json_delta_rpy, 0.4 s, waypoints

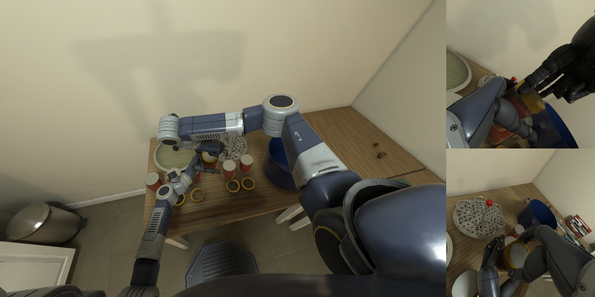R 472 -47 238, 0 0 -100, 25 -97 0, 63, tips 16 8 124, 24 84 126, 7 86 125, -11 43 56, -22 42 51. L 471 -65 189, 0 -100 -6, -100 0 -2, 96, tips 15 12 123, 21 -106 124, 4 -106 125, -12 -107 122, -28 -104 102. Base. Camera 107 -17 745, 60 -14 -79, -23 -97 0

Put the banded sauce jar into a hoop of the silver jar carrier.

{"right": {"position": {"x": 17.2, "y": -17.3, "z": 3.0}, "rotation": {"roll": -0.5, "pitch": 0.3, "yaw": 5.3}, "grip": 0.50, "thumb": {"thumb_x": 2.5, "thumb_y": 36.0, "thumb_z": -7.0}, "index": {"index_x": -1.8, "index_y": -15.9, "index_z": -1.3}, "middle": {"middle_x": -0.2, "middle_y": -19.5, "middle_z": -4.2}, "ring": {"ring_x": -0.2, "ring_y": 0.2, "ring_z": -0.3}, "little": {"little_x": 0.7, "little_y": -0.8, "little_z": 0.6}}, "left": {"position": {"x": 0.1, "y": 96.3, "z": 11.4}, "rotation": {"roll": 0.0, "pitch": 0.1, "yaw": 0.1}, "thumb": {"thumb_x": 0.1, "thumb_y": -0.8, "thumb_z": -0.2}, "index": {"index_x": -0.1, "index_y": 0.0, "index_z": 0.1}, "middle": {"middle_x": 0.1, "middle_y": 0.4, "middle_z": -0.3}, "ring": {"ring_x": 0.1, "ring_y": 0.1, "ring_z": 0.0}, "little": {"little_x": 0.4, "little_y": 0.1, "little_z": 0.1}}, "base": {"forward": 0.1, "left": -0.1, "turn_left": 0.0}}
